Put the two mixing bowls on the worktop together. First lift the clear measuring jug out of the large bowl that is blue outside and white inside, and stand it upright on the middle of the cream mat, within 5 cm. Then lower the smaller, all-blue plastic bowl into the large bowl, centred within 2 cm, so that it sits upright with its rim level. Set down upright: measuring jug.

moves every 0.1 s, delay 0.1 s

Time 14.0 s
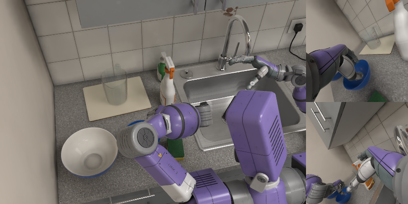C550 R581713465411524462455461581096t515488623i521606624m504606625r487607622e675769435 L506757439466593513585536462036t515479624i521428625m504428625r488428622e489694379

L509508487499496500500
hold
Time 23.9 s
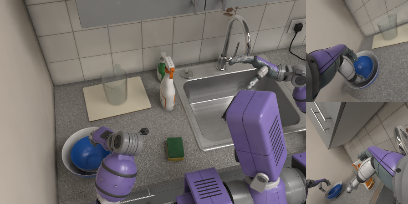C550 R582713465411524462455461581096t515488623i521606624m504606625r487607622e675769435 L458742405486598514574520436060t515491625i521415626m504416625r488419622e463755335

L506483495
L502494498501500501500r500498500
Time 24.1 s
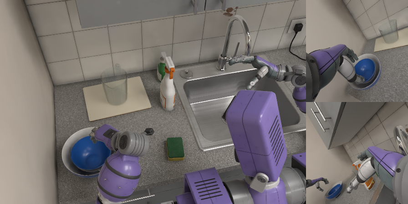C550 R582713465411524462455461581096t515488623i521606624m504606625r487607622e675769435 L460737403480597516573525437062t515492625i521415626m504415625r487415622e463752335

hold
hold
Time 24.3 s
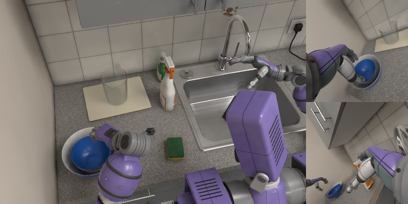C550 R582713465411524462455461581096t515488623i521606624m504606625r487607622e675769435 L460736403481597517573526437062t515492625i521415626m504415625r487414622e463751335

hold
hold
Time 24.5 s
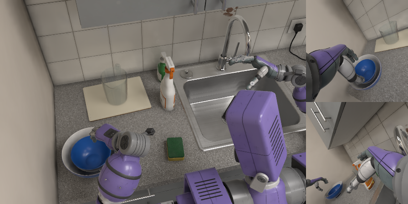C550 R581713465411524462455461581096t515488623i521606624m504606625r487607622e675769435 L460736403481597517573526437062t515492625i521415626m504415625r487414622e463751335

hold
hold
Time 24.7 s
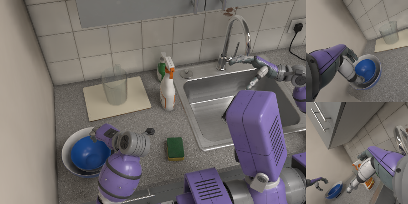C550 R582713465411524462455461581096t515488623i521606624m504606625r487607622e675769435 L460736403481597517573526437062t515492625i521415626m504415625r488414622e463751335

hold
hold
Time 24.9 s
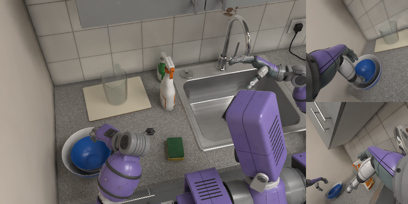C550 R582713465411524462455461581096t515488623i521606624m504606625r487607622e675769435 L460736403481597517573526437062t515492625i521415626m504415625r487414622e463751335

hold
hold
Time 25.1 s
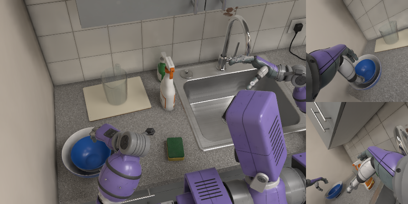C550 R582713465411524462455461581096t515488623i521606624m504606625r487607622e675769435 L460736403481597517573526437062t515492625i521415626m504415625r488414622e463751335

done
